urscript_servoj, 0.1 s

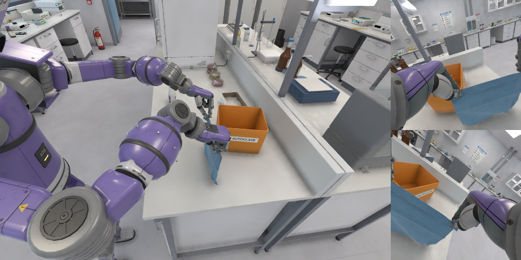R joints 96 26 -84 88 -139 72 -112, 614 -45 220, 20 0 -98, 98 0 20, 0, tips 15 39 125, 17 53 126, 6 45 63, -10 43 56. L joints 83 46 -68 94 51 -54 60, 613 146 221, 21 -34 -92, -98 -7 -20, 0, tips 16 -39 125, 16 -52 126, 6 -45 63, -10 -43 56. Torso joints 523. Camera 474 -427 673, 11 73 -68, 99 -13 2
servoj([1.6760, 0.4478, -1.4615, 1.5401, -2.4294, 1.2570, -1.9564]) # right
rq_move(255) # right
set_thumb([0.015, 0.039, 0.125]) # right
set_index([0.017, 0.053, 0.126]) # right
set_middle([0.006, 0.045, 0.063]) # right
set_ring([-0.010, 0.043, 0.056]) # right
servoj([1.4484, 0.8011, -1.1840, 1.6388, 0.8848, -0.9406, 1.0553]) # left
rq_move(255) # left
set_thumb([0.016, -0.039, 0.125]) # left
set_index([0.016, -0.052, 0.126]) # left
set_middle([0.006, -0.045, 0.063]) # left
set_ring([-0.010, -0.043, 0.056]) # left
set_torso([0.523])

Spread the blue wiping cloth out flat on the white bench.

set_thumb([0.016, 0.054, 0.120]) # right
set_index([0.019, 0.038, 0.120]) # right
set_ring([-0.010, 0.042, 0.056]) # right
set_thumb([0.016, -0.055, 0.120]) # left
set_index([0.018, -0.038, 0.121]) # left
